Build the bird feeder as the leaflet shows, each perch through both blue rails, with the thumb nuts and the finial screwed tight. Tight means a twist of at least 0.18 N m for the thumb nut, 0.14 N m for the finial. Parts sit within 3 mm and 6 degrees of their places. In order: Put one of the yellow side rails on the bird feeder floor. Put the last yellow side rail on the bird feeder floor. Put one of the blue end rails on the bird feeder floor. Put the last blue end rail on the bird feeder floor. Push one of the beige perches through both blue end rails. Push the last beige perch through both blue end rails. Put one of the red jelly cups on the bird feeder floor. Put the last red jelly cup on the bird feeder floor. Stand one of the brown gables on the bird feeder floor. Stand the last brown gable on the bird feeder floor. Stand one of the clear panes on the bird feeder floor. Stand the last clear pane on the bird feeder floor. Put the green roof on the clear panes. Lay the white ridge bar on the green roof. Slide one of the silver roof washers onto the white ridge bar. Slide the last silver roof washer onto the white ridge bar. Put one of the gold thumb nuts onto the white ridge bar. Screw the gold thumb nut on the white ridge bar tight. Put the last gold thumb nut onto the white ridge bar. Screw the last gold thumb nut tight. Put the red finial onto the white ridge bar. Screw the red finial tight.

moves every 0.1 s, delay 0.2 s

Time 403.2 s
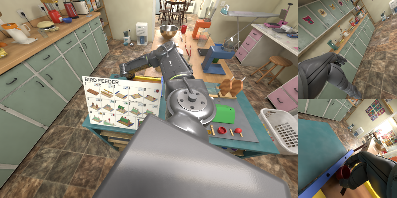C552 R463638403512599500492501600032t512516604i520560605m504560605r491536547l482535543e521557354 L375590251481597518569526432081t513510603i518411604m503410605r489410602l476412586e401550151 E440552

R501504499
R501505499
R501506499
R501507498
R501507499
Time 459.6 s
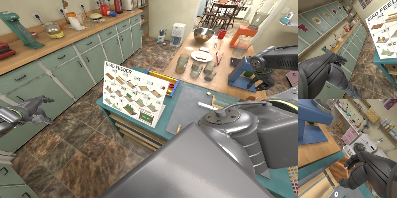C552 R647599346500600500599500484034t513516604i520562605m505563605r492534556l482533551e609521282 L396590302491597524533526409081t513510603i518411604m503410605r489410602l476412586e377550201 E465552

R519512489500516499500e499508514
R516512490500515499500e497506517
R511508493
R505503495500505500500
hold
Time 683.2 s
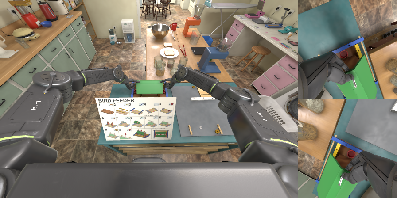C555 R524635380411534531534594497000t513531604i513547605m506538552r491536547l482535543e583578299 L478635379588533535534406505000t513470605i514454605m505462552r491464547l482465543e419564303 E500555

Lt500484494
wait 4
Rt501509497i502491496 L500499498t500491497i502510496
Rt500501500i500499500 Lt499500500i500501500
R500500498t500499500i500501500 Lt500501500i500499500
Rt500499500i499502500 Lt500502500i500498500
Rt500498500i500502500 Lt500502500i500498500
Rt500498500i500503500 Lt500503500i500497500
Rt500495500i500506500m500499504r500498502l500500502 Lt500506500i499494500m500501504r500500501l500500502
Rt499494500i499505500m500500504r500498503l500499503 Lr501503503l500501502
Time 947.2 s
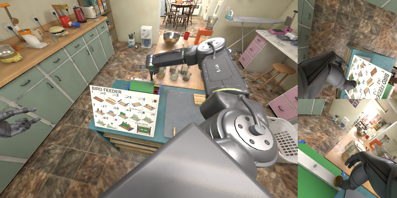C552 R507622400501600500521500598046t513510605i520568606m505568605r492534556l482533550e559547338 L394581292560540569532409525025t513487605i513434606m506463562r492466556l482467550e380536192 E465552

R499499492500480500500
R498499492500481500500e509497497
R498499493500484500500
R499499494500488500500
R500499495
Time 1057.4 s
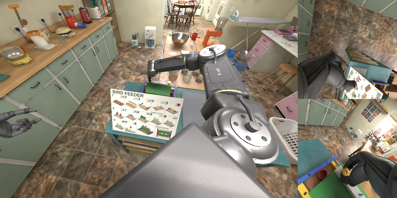C552 R502629397500600500496500600018t513523605i520554605m505555605r492536547l482535542e562553337 L394582292560540569532409525025t513487605i513434606m506463562r492466556l482467550e380536192 E465552

R501500499500522500500
R500500499500530500500
R500500499500531500500t502512496
R500499498501522500500t502514496i499495498m500493497e481501504
Rt502515495i499494498m499492497
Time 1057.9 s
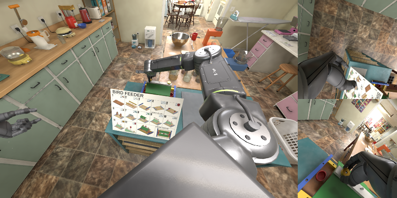C552 R502629397500600500522500597018t513523605i520554605m505555605r492536547l482535542e558554338 L394582292560540569532409525025t513487605i513434606m506463562r492466556l482467550e380536192 E465552

hold
Rt502510497i500496499m500494497r500501500
Rm500494498
R501499499
R501499499500505500500
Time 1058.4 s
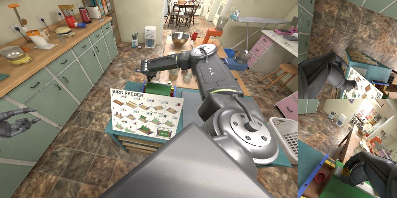C552 R502628397500600500536500593018t513524604i520554605m505555605r492536547l482535542e554553339 L394581292560540569532409525025t513487605i513434606m506463562r492466556l482467550e380535192 E465552

R501499499500515500500
R501500499499525500500e475502503
R501500499499531500500e466498504
R501499499500529500500
R501499499501519499500e477497501
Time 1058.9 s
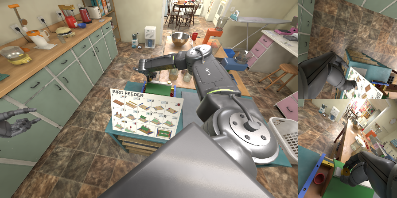C552 R502629397500600500554501584018t514524604i520554605m505555605r492536547l482535542e550554339 L394582292560540569532409525025t513487605i513434606m506463562r492466556l482467550e380536192 E465552

Rt501512497i499495499m500493497
R501499499t500510498i499496499m500494498
R501499499500500500500
hold
Rt500506499i500498500m500496499
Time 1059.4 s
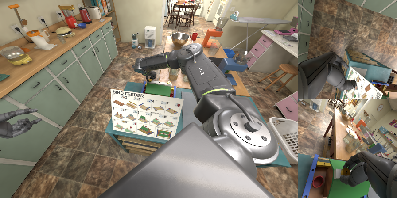C552 R502629397500600500571500571018t513524604i520554605m505555605r492536547l482535542e542553340 L394582292560540569532409525025t513487605i513434606m506463562r492466556l482467550e380536192 E465552

Rt500501500i500499500m500499500
Rt500499500i500501500m500501500
Rt500499500i500502500m500501500
Rt500498500i500502500m500502500
Rt500498500i500503500m500503500
Rt500493500i500507500m500507500r500499502l500499502
Rt500491500i500510500m500509500
Rr500498505l501498505
Rr500499503l500499503
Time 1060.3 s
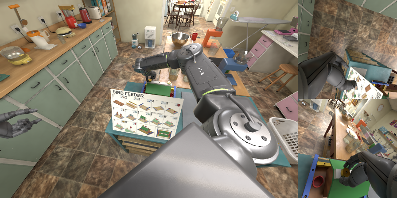C552 R502629397500600500570500571030t513518605i520560605m505561606r492536548l482535543e542553340 L394582292560540569532409525025t513487605i513434606m506463562r492466556l482467550e380536192 E465552

hold
Rr500500502l500500501
Rl500500501
hold
R501499499500496500500r500500502l500500501
R501499499500487500500r500499502l501499503
R501499499500475500500r500499502
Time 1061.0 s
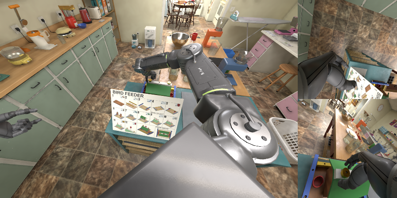C552 R502629397500600500570500571042t513512605i520567605m505566606r492534553l482533547e542553340 L394582292560540569532409525025t513487605i513434606m506463562r492466556l482467550e380536192 E465552

R501499499500461500500
R501499498500451500500e538493496
R501500498500445501500
R501500497499443501500
R501500498499442501500
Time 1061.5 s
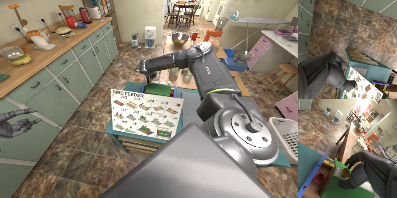C552 R502629397501600500535500594042t513512605i520567605m505566606r492533555l482532550e552551339 L394582292560540569532409525025t513487605i513434606m506463562r492466556l482467550e380536192 E465552

R501499498500444501500
R502498499500449501500
R501498500501454501500
R501498501501457502500e506514497 Le500499502
R501498501501457502500e505527497
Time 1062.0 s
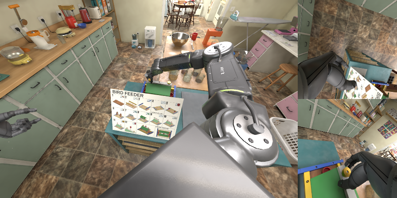C552 R502629396502600499452502588042t513512605i520567605m505566606r492533555l482532550e566550336 L394582292560540569532409525025t513487605i513434606m506463562r492466556l482467550e380536192 E465552

R501497501500456502500
R502498499500452501500
R500498498500449502500
R500498498500453502500
R500499498500463502500
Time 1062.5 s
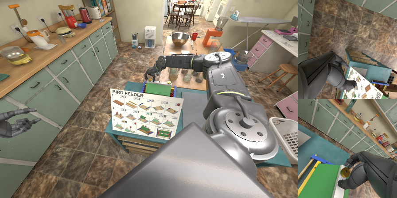C552 R502628397502600500408502539042t513512605i520567605m505566606r492533555l482532550e567559335 L394581292560540569532409525025t513487605i513434606m506463562r492466556l482467550e380535192 E465552

R500499498500478501500
R500499498500490500500
hold
hold
hold
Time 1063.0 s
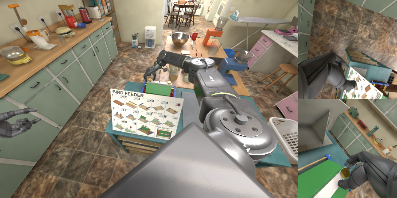C552 R502628396499600500401499490042t513512605i520567605m505566606r492533555l482532550e556565337 L394582292560540569532409525025t513487605i513434606m506463562r492466556l482467550e380535192 E465552

hold
Rt500503500i500497500m500496500
Rt500505500i500495500m500494500
Ri500495500
Rt500505500i500495500m500494500
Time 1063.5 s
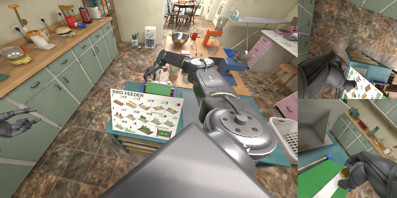C552 R502628397500600500401500489039t513513605i520565605m505565606r492533555l482532550e555565337 L394582292560540569532409525025t513487605i513434606m506463562r492466556l482467550e380535192 E465552

Rt500505500i500495500m500494500
Rt499505500i500495500m500494500
Rt499505500i500494500m500494500
Rt500506500i500494500
Rt500506500i500494500m500499499
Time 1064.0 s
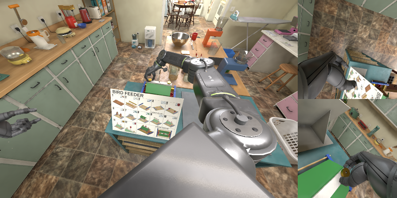C552 R502628397500600500401500489024t513520605i520557605m505556606r492533555l482532550e555565337 L394582292560540569532409525025t513487605i513434606m506463562r492466556l482467550e380535192 E465552

Rt500501500i500494500
Rt500507498i499497499m500495498l500500499
Rt501513496i498495498m500491497r500500498l500500498
hold
Ri499495498r500500497l501500498
Rm500493498l501500498
Rr500500498
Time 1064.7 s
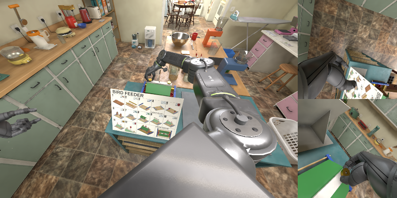C552 R502628397500600500401500489018t513523605i520553606m505554606r492533554l482532549e555565337 L394582292560540569532409525025t513487605i513434606m506463562r492466556l482467550e380535192 E465552

Rr500500498l500500498
hold
Rr500500498l500500498
hold
R501499498500502500500r500500498l500501498
R501499499500511500500
R501499499500522500500
R501499499500530500500t500512497r500501499l500501499
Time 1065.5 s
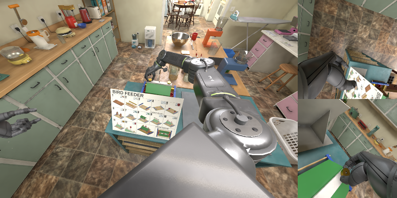C552 R502628396500600500400500491018t513523605i520553605m505554606r492533549l482533544e555565337 L394582292560540569532409525025t513487605i513434606m506463562r492466556l482467550e380535192 E465552

R501500498500531500500e524488495
R500500498500522500500t501513496i499494498m500492497
Rt502515495m499491496r499501499l500501499
R501499499t502513497m499491497
R501499499t502512497i499496499m499492497
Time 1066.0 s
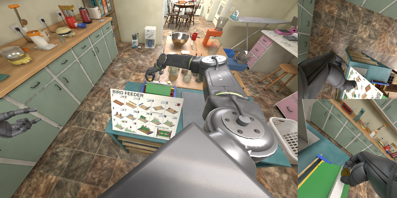C552 R502628397500600500404500528018t512523605i520553605m506555606r492534548l482534543e565561335 L394581292560540569532409525025t513487605i513434606m506463562r492466556l482467550e380535192 E465552

Rr500501499
R501499499501502500500
R501499499501511500500r500501500
R500499500500522500500
R500499499500530500500
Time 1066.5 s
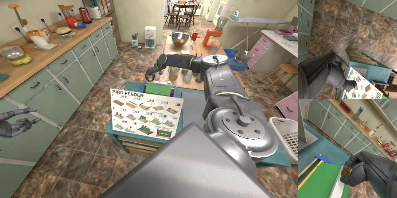C552 R502628396500600500405500531018t512523605i520553605m505554606r491535547l482535542e566560335 L394582292560540569532409525025t513487605i513434606m506463562r492466556l482467550e380535192 E465552

R500499499500531500500
R500499499500522501500t502514496i499494498
R500499499t502516495i499493498m500491496
Rt502514496i499494498m500492497
Rt501512497i500496499m500493498
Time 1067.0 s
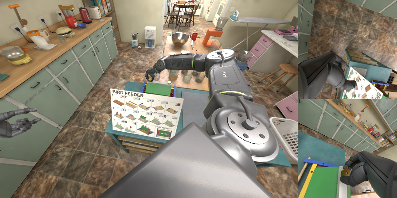C552 R502628397500600500423500564018t512523605i520553605m505554606r491536547l482535542e569555335 L394582292560540569532409525025t513487605i513434606m506463562r492466556l482467550e380535192 E465552

hold
R500499499500502500500
R500499499500512500500i499496499e496492502
R500499499500522500500
R500499499500530500500
R500499499500531500500
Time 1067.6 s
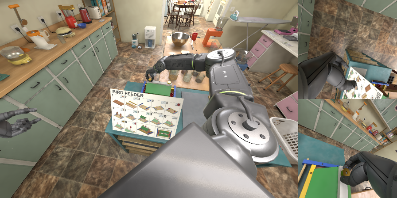C552 R502628397500600500427500568018t512523605i521553605m505554606r491536547l482535542e569554335 L394582292560540569532409525025t513487605i513434606m506463562r492466556l482467550e380535192 E465552

R500498499501522500500
Rt502514496i499494498m500491496
Rt502512497i499496499m500492497
R501499499500501500500
hold
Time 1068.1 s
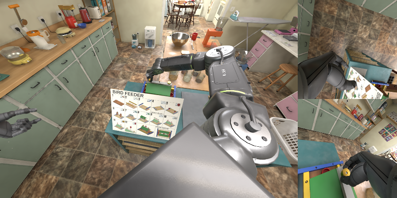C552 R502628397500600500456500590018t512523605i520553605m505555606r491536547l482535542e568553335 L394582292560540569532409525025t513487605i513434606m506463562r492466556l482467550e380535192 E465552

hold
R500499499500511500500
R500499499500523500500
R500499499500531500500
R500499499500531500500
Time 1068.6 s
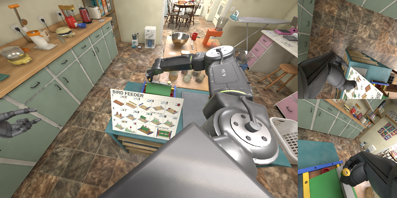C552 R502628397500600500459500591018t512523605i520553605m505554606r491536547l482535542e567553335 L394582292560540569532409525025t513487605i513434606m506463562r492466556l482467550e380535192 E465552

R500499499501522500500e485500505
Rt502513496i499495498
Rt502512497i499496499
hold
hold
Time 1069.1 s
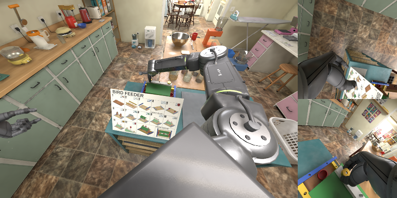C552 R502628397500600500495500600018t512523605i520553605m505554606r491536547l482535542e563553337 L394582292560540569532409525025t513487605i513434606m506463562r492466556l482467550e380535192 E465552

R501499499500512500500
R500500499499523500500
R500500499500531500500
R499500498500531500500
R500500498500522499500t501513496i499494498
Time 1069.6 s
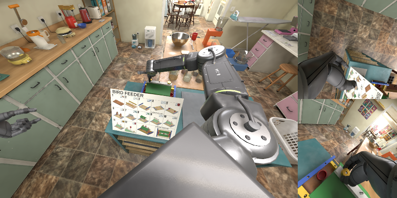C552 R501628397500600500508500600018t513523605i520553605m505554606r491536547l482535542e560554337 L394581292560540569532409525025t513487605i513434606m506463562r492466556l482467550e380535192 E465552

Rt501514496m500491497
Rt502516495i499493498m500490496
hold
hold
R500499499500511500500
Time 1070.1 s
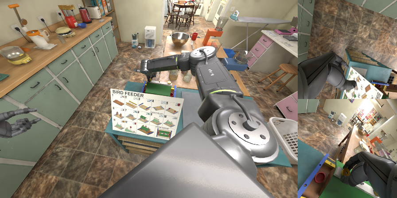C552 R502628397500600500536500593017t512524604i520553605m505554606r491536547l482535542e554555339 L394582292560540569532409525025t513487605i513434606m506463562r492466556l482467550e380535192 E465552

R500500499500523500500e476498503
R501500500500531500500e466494504
R501499500500531500500e465492503
R501499500500522500500
hold
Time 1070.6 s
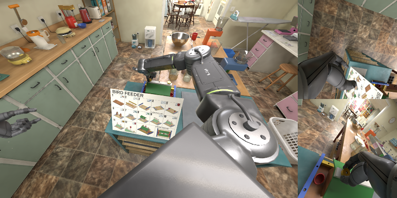C552 R501628397500600500555500584017t513524604i520553605m505554606r491536547l482535542e548554340 L394581292560540569532409525025t513487605i513434606m506463562r492466556l482467550e380535192 E465552

R501499499500504500500
Rt501513497i499495499m499491497
Rt501511497i499496498m499492497
Rt501508498i500497499m500494498
Rt500503499i500499499m501498499
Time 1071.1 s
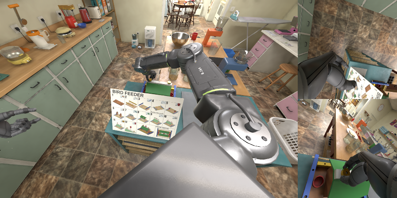C552 R502628397500600500570500571017t512524604i520552605m505554606r491536547l482535542e542553340 L394581292560540569532409525025t513487605i513434606m506463562r492466556l482467550e380535192 E465552

Rt501500500i500501500m501500500
Rt500499500m500501500
Rt500499500i500502500m500502500
Rt500498500i500502500m500502500
Rt500495499i500507500m500506499r500499501l500499501
Rt500490500i500511500m500510499r500498503
Rt500492500i500510500r500499505l500499503
Rr500499504
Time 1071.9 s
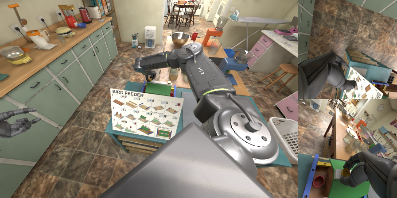C552 R502628397500600499571500571025t512520605i520556605m506558606r491536547l482535543e542553340 L394581292560540569532409525025t513487605i513434606m506463562r492466556l482467550e380535192 E465552

Rl501499505
Rr500500502
R501499499501498500500r500500502l500500503
R500500499501490500500l500500502
R500500498500479500500r500500502
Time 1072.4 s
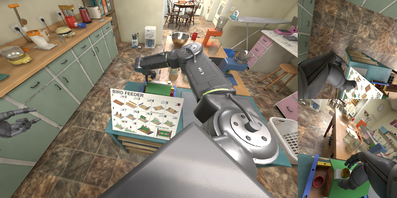C552 R502628397500600500571500571042t512512605i520566605m506567605r492534552l482533548e542553340 L394581292560540569532409525025t513487605i513434606m506463562r492466556l482467550e380535192 E465552

R501499498500465500500e527491498
R502499498500453500500
R502499498500446501500
R501499498500443501500
R501499498500443501500
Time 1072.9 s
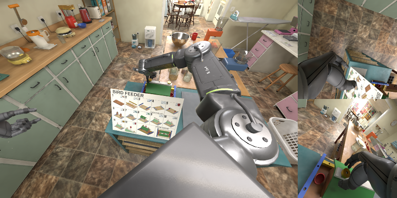C552 R501629397501600500540500592042t512512605i520566605m506567605r492534555l482533550e551551339 L394582292560540569532409525025t513487605i513434606m506463562r492466556l482467550e380535192 E465552

R501499498500443501500
R501499499500448501500
R502498500500453501500
R502498500500456501500
R501498501501457501500e505523497
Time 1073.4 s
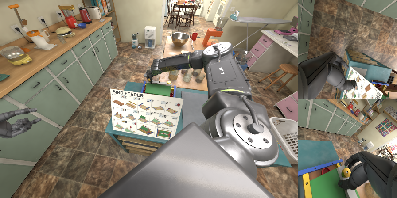C552 R501629396501600499456501590042t512512605i520566605m506567605r492534555l482533550e566550336 L394582292560540569532409525025t513487605i513434606m506463562r492466556l482467550e380536192 E465552

R501498501501456502500
R502499500500453502500
R501499499500448502500
R500499498500451502500
R499499498500459502500
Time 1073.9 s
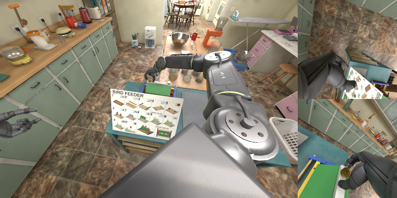C552 R502629397502600500410502543042t512512605i520566605m506567605r492534555l482533550e567558335 L394582292560540569532409525025t513487605i513434606m506463562r492466556l482467550e380536192 E465552

R499499498500474501500
R499499497500487500500
hold
R501499498
hold
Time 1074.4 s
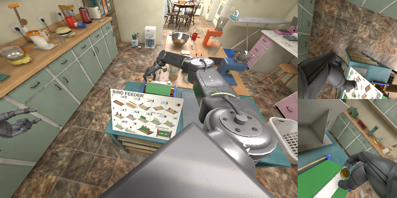C552 R502629397499600500401499490042t512512605i520566605m506567605r492534555l482533550e555565337 L394582292560540569532409525025t513487605i513434606m506463562r492466556l482467550e380535192 E465552

hold
hold
Rt500504500i500496500m500496500
Rt500505500i500495500m500495500
Rt500505500m500495500
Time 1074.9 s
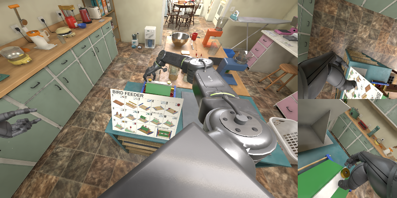C552 R502629397500600500401500489042t512512605i520566605m506567605r492534555l482533550e554565337 L394582292560540569532409525025t513487605i513434606m506463562r492466556l482467550e380536192 E465552

Rt500505500i500495500m500495500
Rt500504500i500495500m500495500
Rt500504500m500495500
Rt500504500i500495500m500495500
Rt500504500i500496500m500495500
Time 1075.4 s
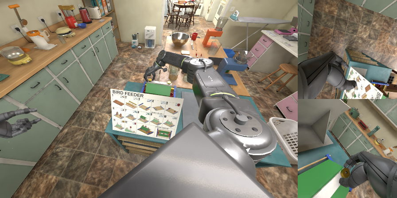C552 R502629397500600500401500489029t513518605i520559605m505560605r492534555l482533550e554565337 L394582292560540569532409525025t513487605i513434606m506463562r492466556l482467550e380536192 E465552

Rt500502500i500495500m500495500
Rt500499500i500495500m500497500
Ri500497500m500500499
Rt500507498i499499499m500497498
Rt501514497i499497499m500495498r500500498l500500498
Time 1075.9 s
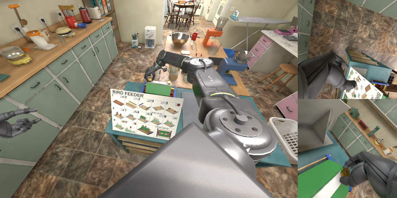C552 R502629397500600500401500489021t513520605i521554605m506554606r492534555l482533550e554565337 L394582292560540569532409525025t513487605i513434606m506463562r492466556l482467550e380536192 E465552

Rt501515496i499496498
Rt501512498i499496499r500500497l501500498
Rm499494498l501501498
Rt500510498i499495499r500500498
Rt500510497r500500498l500500498
R500499499500502500500
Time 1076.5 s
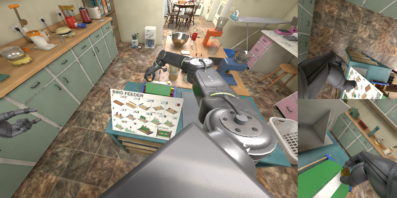C552 R502629397500600500401500489019t513523605i520554605m505554605r492534552l483534547e554565337 L394582292560540569532409525025t513487605i513434606m506463562r492466556l482467550e380536192 E465552

R500499499500509500500r500500498l500500498
R501499499500516500500
R501499499501521500500t500511497m500495498r500501498l500501498
R501499499501520500500
R500499499500514500500
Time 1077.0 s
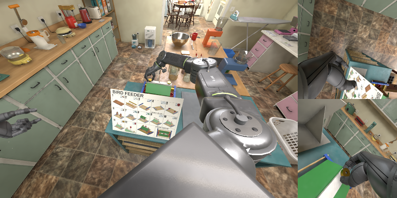C552 R502629397500600500400500501019t512522604i520553605m505554605r492534549l482534545e557565337 L394582292560540569532409525025t513487605i513434606m506463562r492466556l482467550e380536192 E465552

hold
Rr500501499l500501499
hold
hold
R501499499501508500500
R501499499501515500500e509491498
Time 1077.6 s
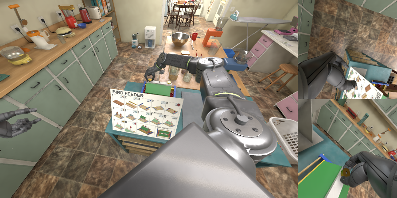C552 R501629397500600500401500517018t511522604i520553605m505554605r492535548l482535543e563563336 L394582292560540569532409525025t513487605i513434606m506463562r492466556l482467550e380536192 E465552

R501499499500521500500
R501499499500521500500
R501499499500515501500t503511498r500501499
hold
hold
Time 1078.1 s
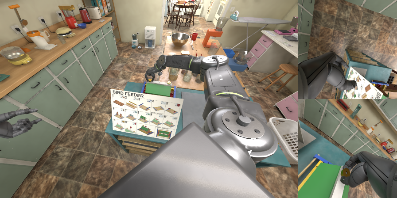C552 R502629397501600500407501538018t511523604i520553605m505554605r492535547l482535543e567560335 L394582292560540569532409525025t513487605i513434606m506463562r492466556l482467550e380536192 E465552

hold
Rt503512497i499495498m500493498
R500499499500501500500t503514496i499494498m500492497
R501499499500508499500t503515496
R501499498500515499500
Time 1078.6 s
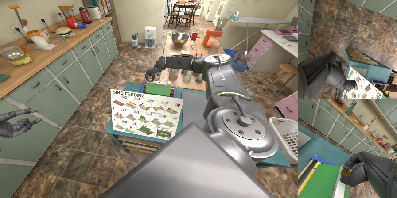C552 R502629397500600500410500543018t512523605i520553605m505554605r492536547l482535543e568560334 L394582292560540569532409525025t513487605i513434606m506463562r492466556l482467550e380536192 E465552

R500499498500521500500t503512496i499495498m499493497
R500499498500521500500t503509498i499496499m499494498
R500499499500515501500
hold
hold
